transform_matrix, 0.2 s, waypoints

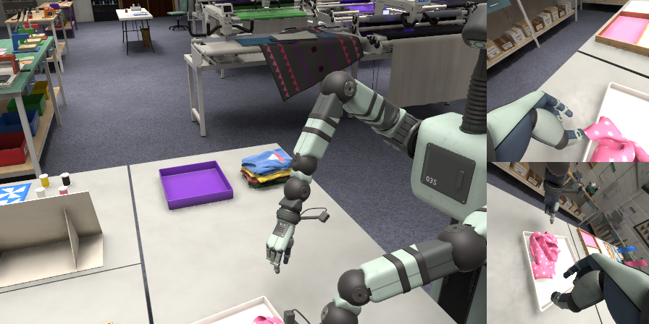R 568 -110 170, 0 0 -100, 89 47 0, 18, tips 13 18 104, 13 61 106, 5 36 62, -9 33 56. L 709 133 82, 20 -59 -79, -52 -74 43, 16, tips 13 -20 104, 13 -59 105, 5 -37 62, -8 -34 55. Base. Camera 1045 618 893, -41 -80 -44, -88 47 -3
right matrix: -0.465 0.885 0.003 0.568 0.885 0.465 0.000 -0.110 -0.002 0.003 -1.000 0.170; gripper: 0.018; thumb: 0.013 0.018 0.104; index: 0.013 0.061 0.106; middle: 0.005 0.036 0.062; ring: -0.009 0.033 0.056
left matrix: 0.833 -0.517 0.197 0.709 -0.322 -0.743 -0.587 0.133 0.450 0.425 -0.785 0.082; gripper: 0.016; thumb: 0.013 -0.020 0.104; index: 0.013 -0.059 0.105; middle: 0.005 -0.037 0.062; ring: -0.008 -0.034 0.055
base: 0.000 0.000 0.000

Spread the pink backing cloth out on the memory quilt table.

right thumb: 0.013 0.017 0.104; middle: 0.005 0.037 0.062
left matrix: 0.832 -0.517 0.199 0.711 -0.322 -0.744 -0.585 0.124 0.451 0.423 -0.786 0.067; index: 0.012 -0.059 0.105; middle: 0.005 -0.036 0.062
